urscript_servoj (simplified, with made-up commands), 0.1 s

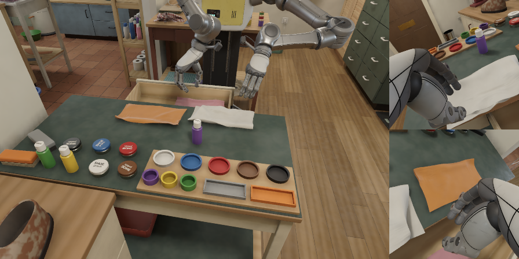R joints 115 29 -127 84 -76 64 -53, 632 -81 883, -8 14 -99, 48 -86 -16, 30, tips 15 27 134, 25 74 135, 6 74 135, -11 74 132. L joints 52 56 -65 123 22 -65 90, 646 127 886, 18 -26 -95, -98 2 -19, 30, tips 15 -28 134, 25 -74 135, 6 -74 135, -11 -74 132. Torso joints 650. Base. Camera 1506 62 1376, -77 -11 -63, -15 99 0
right: servoj([2.0111, 0.5043, -2.2248, 1.4601, -1.3182, 1.1144, -0.9308])
right: rq_move(180)
right: set_thumb([0.015, 0.027, 0.134])
right: set_index([0.025, 0.074, 0.135])
right: set_middle([0.006, 0.074, 0.135])
right: set_ring([-0.011, 0.074, 0.132])
left: servoj([0.9086, 0.9784, -1.1424, 2.1548, 0.3911, -1.1313, 1.5704])
left: rq_move(182)
left: set_thumb([0.015, -0.028, 0.134])
left: set_index([0.025, -0.074, 0.135])
left: set_middle([0.006, -0.074, 0.135])
left: set_ring([-0.011, -0.074, 0.132])
set_torso([0.650])
set_base([0.000, 0.000, 0.0000])

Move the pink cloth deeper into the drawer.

right: servoj([2.0136, 0.5447, -2.2097, 1.5398, -1.4110, 1.0826, -0.9488])
right: rq_move(179)
right: set_thumb([0.015, 0.026, 0.134])
right: set_middle([0.007, 0.074, 0.135])
right: set_ring([-0.011, 0.075, 0.131])
left: servoj([0.9383, 0.9631, -1.1714, 2.1744, 0.4079, -1.1815, 1.5843])
left: set_thumb([0.014, -0.028, 0.134])
